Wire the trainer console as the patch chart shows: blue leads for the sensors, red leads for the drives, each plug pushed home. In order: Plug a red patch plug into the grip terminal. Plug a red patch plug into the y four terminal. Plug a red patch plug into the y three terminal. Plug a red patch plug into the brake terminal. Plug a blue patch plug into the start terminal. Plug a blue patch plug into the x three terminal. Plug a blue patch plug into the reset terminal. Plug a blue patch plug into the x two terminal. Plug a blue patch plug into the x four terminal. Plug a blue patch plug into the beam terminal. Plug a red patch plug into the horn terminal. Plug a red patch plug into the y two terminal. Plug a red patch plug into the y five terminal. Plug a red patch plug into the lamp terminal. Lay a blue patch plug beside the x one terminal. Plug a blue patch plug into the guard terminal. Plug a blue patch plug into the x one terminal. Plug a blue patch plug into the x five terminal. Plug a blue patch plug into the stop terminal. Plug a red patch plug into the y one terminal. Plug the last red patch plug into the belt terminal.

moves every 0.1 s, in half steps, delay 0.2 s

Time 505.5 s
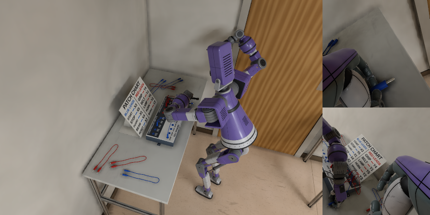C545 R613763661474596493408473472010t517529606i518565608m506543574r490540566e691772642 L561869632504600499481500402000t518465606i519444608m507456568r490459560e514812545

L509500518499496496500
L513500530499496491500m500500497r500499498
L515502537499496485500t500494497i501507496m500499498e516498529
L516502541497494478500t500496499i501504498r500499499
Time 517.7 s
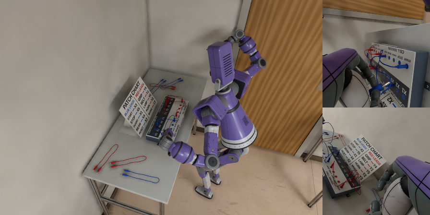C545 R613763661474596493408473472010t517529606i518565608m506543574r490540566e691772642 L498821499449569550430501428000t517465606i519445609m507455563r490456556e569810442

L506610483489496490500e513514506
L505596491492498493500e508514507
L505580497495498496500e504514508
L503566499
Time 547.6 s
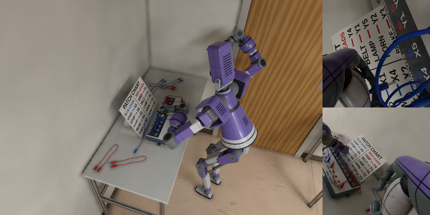C545 R613763661474596493408473472010t517529606i518565608m506543574r490540566e691772642 L489834566415542468535500406001t518465606i519444608m506455563r490457556e513816489

L498508499
L499520497
L499532497
L499538497
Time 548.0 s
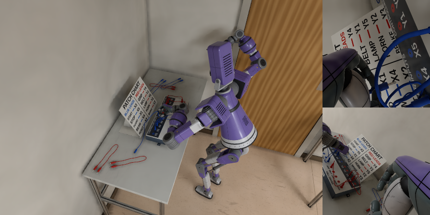C545 R613763661474596493408473472010t517529606i518565608m506543574r490540566e691772642 L489834566415542468535500406001t518465606i519444608m506455563r490457556e513816489

L501536498
L501528498
L502516501
Le497496501
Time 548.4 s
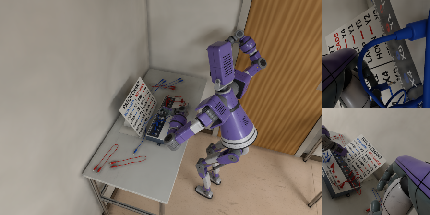C545 R613763661474596493408473472010t517529606i518565608m506543574r490540566e691772642 L488841565415542468536500407001t518465606i519444608m506455563r490457556e515818487

hold
L498500499
hold
L500502500
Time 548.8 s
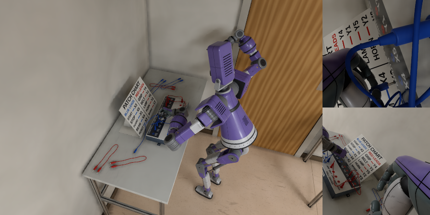C545 R613763661474596493408473472010t517529606i518565608m506543574r490540566e691772642 L489843565415542468535500406001t518465606i519444608m506455563r490457556e515818487

L500506500
L500510500
L500512500
L499512502
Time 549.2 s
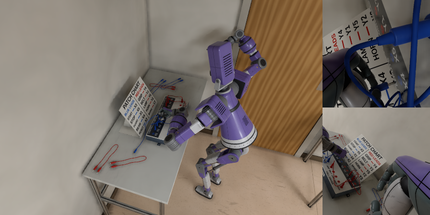C545 R613763661474596493408473472010t517529606i518565608m506543574r490540566e691772642 L489843565415542468536500407001t518465606i519444608m506455563r490457556e515819487

L499510502
L500508500
hold
L502504501
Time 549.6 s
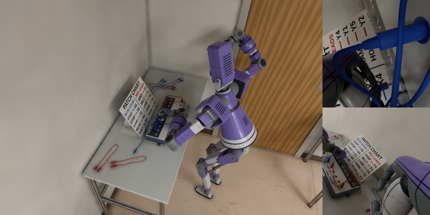C545 R613763661474596493408473472010t517529606i518565608m506543574r490540566e691772642 L488846566415542468536500407001t518465606i519444608m506455563r490457556e516819487

L502504501t501492497i502508496
L502504501t501492496i502509495
Lt501491496
hold
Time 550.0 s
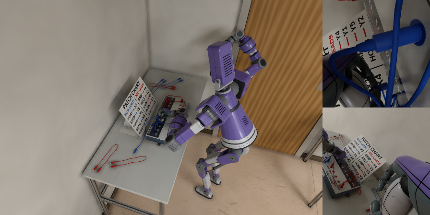C545 R613763661474596493408473472010t517529606i518565608m506543574r490540566e691772642 L489846566415542468535500407000t517465606i519444608m506455563r490457556e516820487

hold
L500510500
L503518499t502487493i502513492
L503524499t503484490i503516489
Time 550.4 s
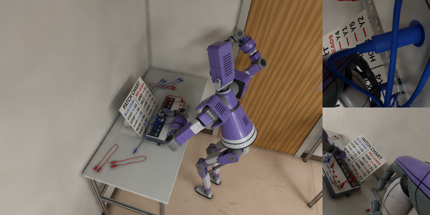C545 R613763661474596493408473472010t517529606i518565608m506543574r490540566e691772642 L489846566415542468535500407000t517465606i519444608m506455563r490457556e516820487

L501526498t503483490i503517489
L500528500
L500528500
L500522500
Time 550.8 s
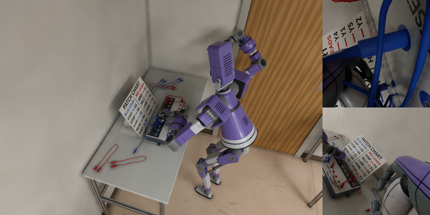C545 R614763661474596493408473472010t517529606i518565608m506543574r490540566e691772642 L489849566415542468536501407000t516464606i519444608m506455563r490457556e517821487

hold
hold
hold
L498506499498500499500t505486492i503515490m500501501
L499496502500500500500t505494498i502506495m500501505r500501504
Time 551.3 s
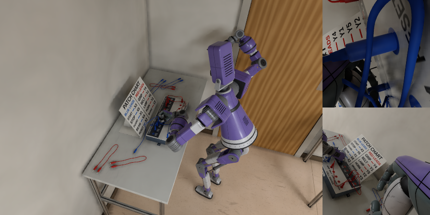C545 R614763661474596493408473472010t517529606i518565608m506543574r490540566e691772642 L489850566415542468536501407000t514464605i519444608m506455563r490457556e517821487

L507488504t504503501i500495499m500500507r500502508
L515480507t503506502i499491500m500501509r500501507
L518464508t501507502i498490500m500501507r500501506e492498516
L517452506t500506501e488492517
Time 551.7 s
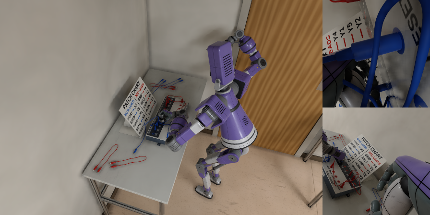C545 R613763661475596493408473472010t517529606i518565608m506543574r490540566e691772642 L489849566415542468536501407001t516465606i520444607m506456567r490459560e517822488

L508448494501496496500t500502499i499498500
L501458479504494489500
L493470466505492485500t500499499i500501500
L490484461506490483500
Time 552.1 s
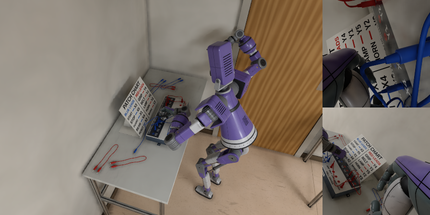C545 R613763661474596493408473472010t517529606i518565608m506543574r490540566e691772642 L493841567416543468536501407012t517472607i518434607m506457574r490460566e515820490

L491500465506490483500
L493516477504492487500
L489534484503496492500
L483546488
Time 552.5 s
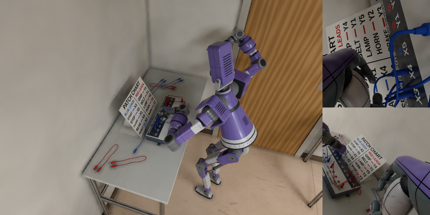C545 R613763661474596493408473472010t517529606i518565608m506543574r490540566e691772642 L491838560423554465542500409011t518472606i518435608m506457574r490460566e514816484

L479546489
L480538489
L482528490
L484520490i500500501
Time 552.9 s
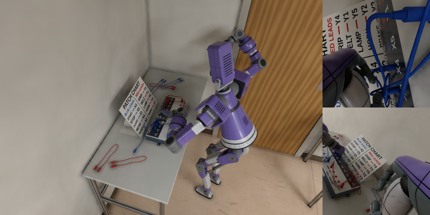C545 R613763661474596493408473472010t517529606i518565608m506543574r490540566e691772642 L488845557426557464544501410011t518471606i517435607m506457574r490460566e516815480

L489512494t500500501
hold
hold
hold
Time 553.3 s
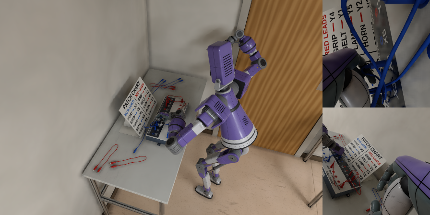C545 R613763661474596493408473472010t517529606i518565608m506543574r490540566e691772642 L486848555426557464543500410011t518471606i517435608m507457573r490460566e517814477

Lt500497500i500503500
L500502500t500495500i501505500
Li501505500
Li501505500
L500502500t500503500i500505500
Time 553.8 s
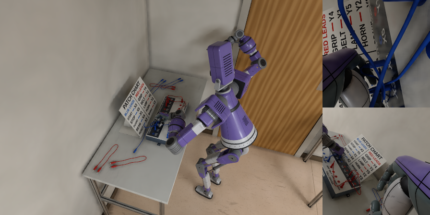C545 R613763661474596493408473472010t517529606i518565608m506543574r490540566e691772642 L486849555426557464543500410006t517468607i518438608m506457574r490460566e517814477

Li500505500
Li500505500
Lt500499499i500501499
Lt501494498i501504497m500500499r500500499
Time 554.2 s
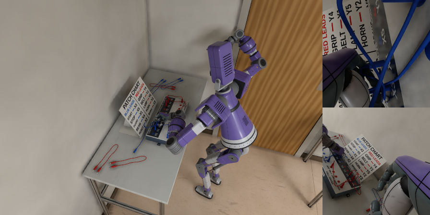C545 R613763661474596493408473472010t517529606i518565608m506543574r490540566e691772642 L486849555426557464543500410005t517470607i518443608m507457574r490460566e517814477

Lt501488495i502509494m500500497r500500497
Lt502484492i503514491
Lt502484492i503515491m500500497r500500497
Lt502484491i503516490m500500497r500500497
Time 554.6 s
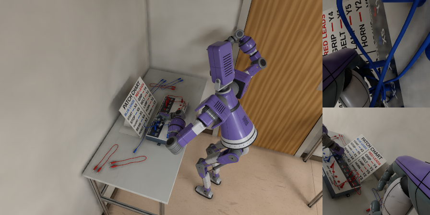C545 R613763661474596493408473472010t517529606i518565608m506543574r490540566e691772642 L486849555426557464543500410001t518467606i519445607m507456573r490460564e517814477

L498502499t502484491m500500497
Lt502483491m500500497r500500497
L498504499i503517489m500500497
Lm500500497r500499497
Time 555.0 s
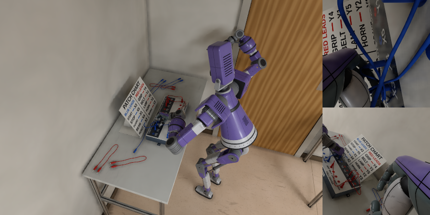C545 R613763661474596493408473472010t517529606i518565608m506543574r490540566e691772642 L486849555426557464544500410001t518466606i519444608m507456570r490460561e517814477

L498506499
Lt502483490m500500497r500499498
hold
hold
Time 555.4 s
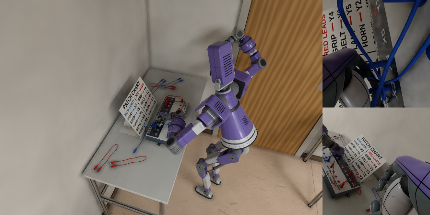C545 R614763661474596493408473472010t517529606i518565608m506543574r490540566e691772642 L486849555426556464543500410001t518466606i519445608m507456567r490459557e517814477

L500506500m500500497r500499499
L502508501
L502510501
L500512500
L500512500
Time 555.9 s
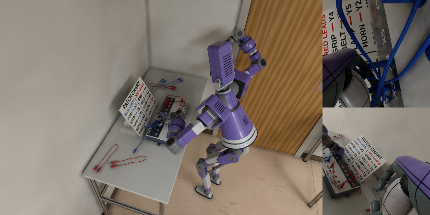C545 R613763661474596493408473472010t517529606i518565608m506543574r490540566e691772642 L486849556426556464544500410001t517466606i519445608m507455563r490458556e517815478

L500512500
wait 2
L500516500
L500520500e499500502
hold
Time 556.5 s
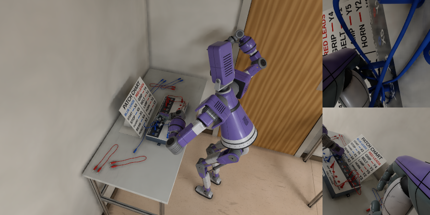C545 R614763661474596493408473472010t517529606i518565608m506543574r490540566e691772642 L486849556426556464544501410001t516466606i519445608m507455563r490457556e517815478

hold
hold
R481496506497502497500 L500506500498500499500t504485492i503516490m500500501r500500501
R460494512494506492500 L504496501500500500500t503493498i501506495m500501505r500501504
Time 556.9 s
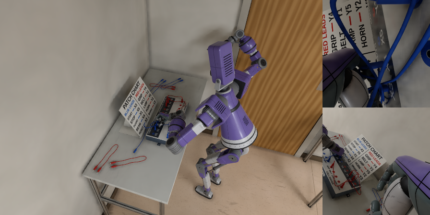C545 R614763661474596493408473472010t517529606i518565608m506543574r490540566e691772642 L486850556425556464544501410000t515465606i519444609m507455563r490457556e517814478

R423512522491514484500 L509486505t502502500i499495498m500499507r500502508
R397536529491520478500 L516474508t502506502i499491499m500501509r500502508
R382554525489520477500 L520458511t501507502i499490500m499500508
R382560517490520480500 L515446511t500505500i499492500m499501506r500500503
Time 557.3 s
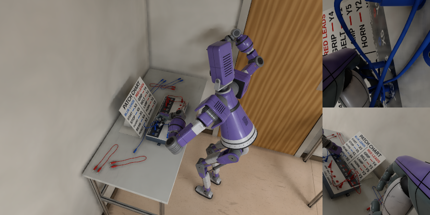C545 R606764664480597490405478478010t517529606i518565608m506543574r490540566e685771648 L486849556426557464544501410001t517466606i518443608m507456567r490459560e517815478

R379564508491520482500 L508434509t500501499i499495500m500500502
R386564499494520485500 L496430505
R385568491496518488500 L468416506503502497500i500500499m500500499e475458506
R389568484497518490500e423514527 L437404510506504494500i500502500e470440496
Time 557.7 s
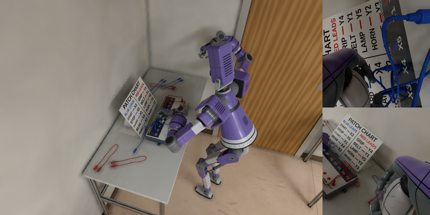C545 R583775667493599484401492492010t517529606i518565608m506543574r490540566e667773661 L489839558425556465544501410012t518472607i517433608m506457575r490460566e515814481

R388566475496516492500e423514521 L415400514511508487500i500503500e475430485
R393564468497514495500 L411406514515510480500
R398564459496514499500 L414402505519514475500
R400564451496514501500 L425396491520518473500
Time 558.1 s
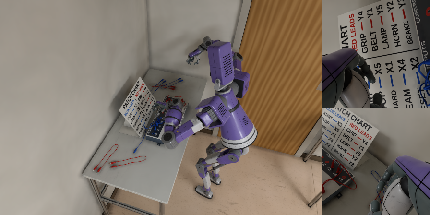C545 R560789664499598481400500505010t517529606i518565608m506543574r490540566e650776667 L479821560427561469541502409011t518471607i517433608m506457574r490460566e510804481

R402560441495512503500 L456390462523520470500
R404556434495510503500 L490394437524520466500
R407554426494508504500e422520495 L522402417525522464500
R409552421493508508500 L544416407523524463500
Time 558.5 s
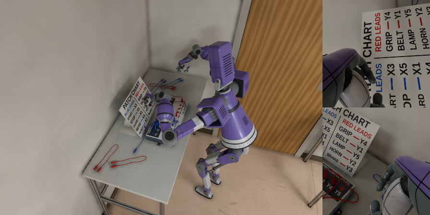C545 R540801655499597478401502514010t517529606i518565608m506543574r490540566e634781668 L465801559438577485532507405011t518471607i517435608m506457574r490460566e509791474

R417550415492508510500 L561430402519526462500
R423550409490506509500 L567438400517526461500e614400408
R433542410490506509500 L571442404517524461500
R447534421490504509500 L571448408517522463500
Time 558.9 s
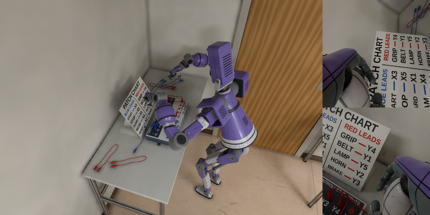C545 R521811639494596473402499519010t517529606i518565608m506543574r490540566e618786666 L473784542458591507519516403011t518471607i517435608m506457574r490460566e523774454

R462534438493502508500 L576450407512522466500
R474534458496502507500 L575452409508520469500
R489524477 L567460419506516475500
L552470435504512482500
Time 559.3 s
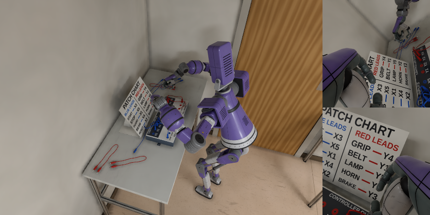C545 R509819622488594467402495522010t517529606i518565608m506543574r490540566e607793662 L489772523483596522508524403011t518471607i517435608m506457574r490460566e543762443

L537480453500508487500
L525490470
L511498485497502495500
L504502495
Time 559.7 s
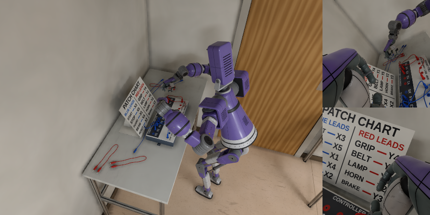C545 R508822619486593467403493522010t517529606i518565608m506543574r490540566e606795661 L501764510497596528502528404011t518471607i517435608m506457574r490460566e552761439

hold
hold
hold
hold
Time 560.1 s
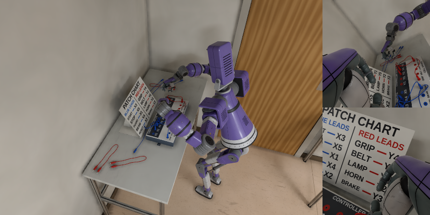C545 R508822619486593467403493522010t517529606i518565608m506543574r490540566e606795661 L502764508499596527502527404011t518471607i517435608m506457574r490460566e553761439

B500501500
B499503500
B497507500
B495511500
B493515500
B491519500
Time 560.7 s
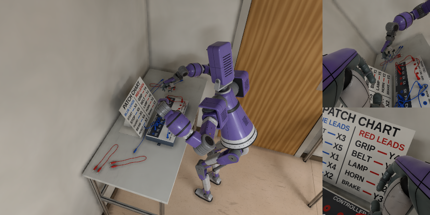C545 R507822619486593467403493522010t517529606i518565608m506543574r490540566e605795660 L502764507499596526502526404011t518471607i517435608m506457574r490460566e553761438

B490523499
B489526499
B488528499
B486531500
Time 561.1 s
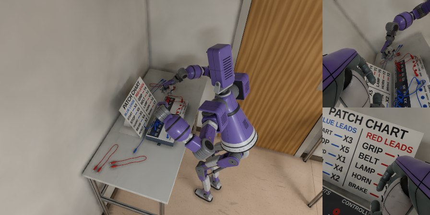C545 R506822611486593467403493522010t517529606i518565608m506543574r490540566e604795652 L501764499499596526502526404011t518471607i517435608m506457574r490460566e551761430

B486534500
B485536499
B484538499
R498500499 B483539499
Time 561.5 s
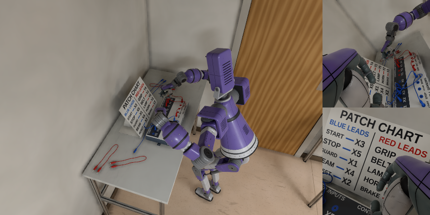C545 R503822598486593467403493523010t517529606i518565608m506543574r490540566e601795639 L498764486499596526502526404011t518471607i517435608m506457574r490460566e548761417

B482541499
B482541499
B482541499
B482541500
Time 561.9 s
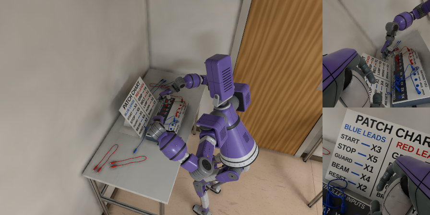C545 R499822581486593467403493523010t517529606i518565608m506543574r490540566e597795622 L493764469499596527501527404011t518471607i517435608m506457574r490460566e544761400

B482540500
B483540499
B483539499
B484538499
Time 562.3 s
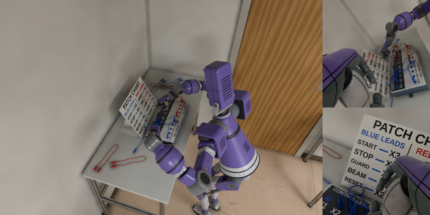C545 R495822563485593467403493523010t517529606i518565608m506543574r490540566e593795604 L489764452499596527501527404011t518471607i517435608m506457574r490460566e540761382

B485535500
B486533499
B487530499
B488527499
